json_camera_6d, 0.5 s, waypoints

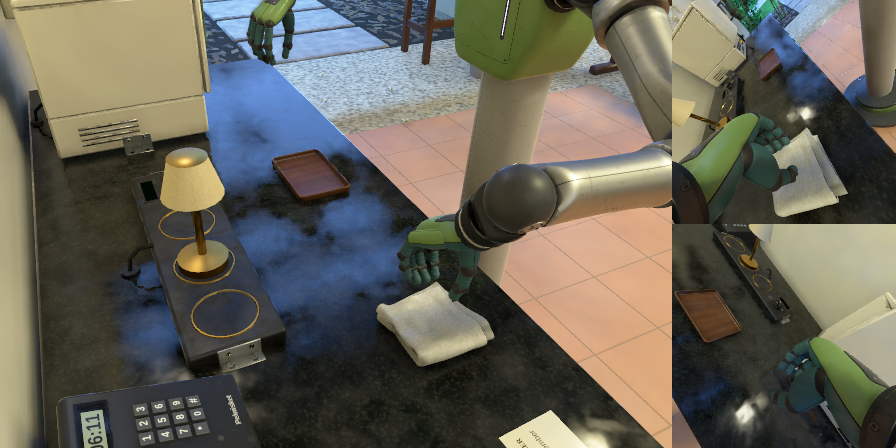R -129 -374 1244, -1 81 59, -64 45 -62, 31, tips 15 24 124, 21 69 125, 4 70 125, -12 69 121, -28 72 109. L 149 81 782, -2 83 55, 51 48 -71, 33, tips 15 -22 124, 21 -71 125, 4 -70 125, -12 -71 121, -27 -73 109. Camera 600, 1 -81 -59
{"right": {"position": [-0.129, -0.374, 1.244], "rotation": [0.767, 0.384, -0.514, -0.641, 0.451, -0.621], "gripper": 0.031, "thumb": [0.015, 0.024, 0.124], "index": [0.021, 0.069, 0.125], "middle": [0.004, 0.070, 0.125], "ring": [-0.012, 0.069, 0.121], "little": [-0.028, 0.072, 0.109]}, "left": {"position": [0.149, 0.081, 0.782], "rotation": [0.857, -0.270, 0.439, 0.514, 0.484, -0.708], "gripper": 0.033, "thumb": [0.015, -0.022, 0.124], "index": [0.021, -0.071, 0.125], "middle": [0.004, -0.070, 0.125], "ring": [-0.012, -0.071, 0.121], "little": [-0.027, -0.073, 0.109]}}

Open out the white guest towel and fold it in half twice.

{"right": {"position": [-0.129, -0.373, 1.244], "rotation": [0.767, 0.385, -0.513, -0.641, 0.451, -0.621], "gripper": 0.031, "thumb": [0.014, 0.023, 0.124], "index": [0.021, 0.069, 0.125], "middle": [0.004, 0.070, 0.125], "ring": [-0.012, 0.070, 0.121], "little": [-0.027, 0.072, 0.109]}, "left": {"position": [0.144, 0.081, 0.843], "rotation": [0.853, -0.266, 0.449, 0.522, 0.469, -0.712], "gripper": 0.025, "thumb": [0.015, -0.023, 0.124], "index": [0.021, -0.070, 0.125], "middle": [0.004, -0.071, 0.125], "ring": [-0.012, -0.070, 0.122], "little": [-0.027, -0.072, 0.109]}}
